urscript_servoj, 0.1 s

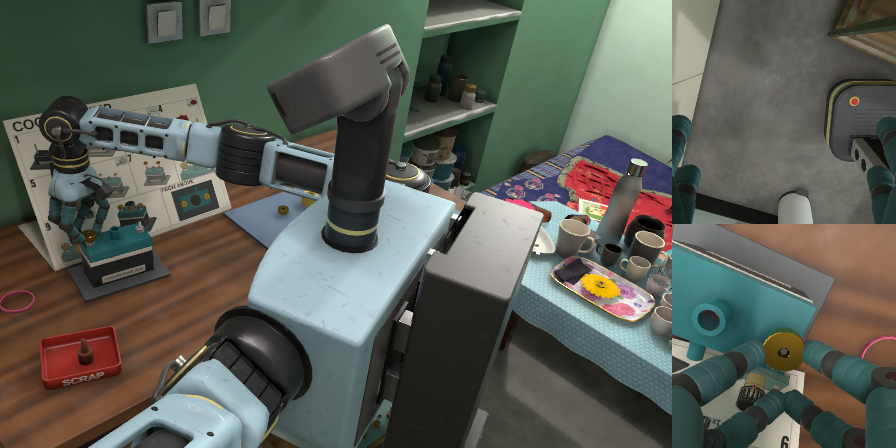R joints 87 4 -74 33 -105 96 122, 629 -113 117, 0 -1 -100, 7 100 -1, 19, tips 19 -17 131, 19 18 130, -19 6 129, -19 -6 129. L joints 31 119 -27 112 -64 87 -83, 338 471 221, 0 0 -100, 0 -100 0, 112, tips 19 66 131, 19 -66 131, -19 -66 131, -19 66 131. Torso joints 637. Base. Camera -160 576 811, 32 -78 -55, -89 -44 11
servoj([1.5124, 0.0740, -1.2960, 0.5789, -1.8367, 1.6699, 2.1238]) # right
rq_move(212) # right
set_thumb([0.019, -0.017, 0.131]) # right
set_index([0.019, 0.018, 0.130]) # right
set_middle([-0.019, 0.006, 0.129]) # right
set_ring([-0.019, -0.006, 0.129]) # right
servoj([0.5363, 2.0812, -0.4670, 1.9486, -1.1199, 1.5243, -1.4539]) # left
rq_move(0) # left
set_thumb([0.019, 0.066, 0.131]) # left
set_index([0.019, -0.066, 0.131]) # left
set_middle([-0.019, -0.066, 0.131]) # left
set_ring([-0.019, 0.066, 0.131]) # left
set_torso([0.637])
set_base([0.000, 0.000, 0.0000])

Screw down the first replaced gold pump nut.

servoj([1.5062, 0.0951, -1.2877, 0.6090, -1.8412, 1.6790, 2.3836]) # right
rq_move(245) # right
set_thumb([0.019, -0.006, 0.127]) # right
set_index([0.020, 0.004, 0.125]) # right
set_middle([-0.019, -0.006, 0.123]) # right
set_ring([-0.019, 0.006, 0.123]) # right
servoj([0.5378, 2.0818, -0.4695, 1.9483, -1.1199, 1.5236, -1.4556]) # left
set_base([0.000, 0.000, 0.0005])
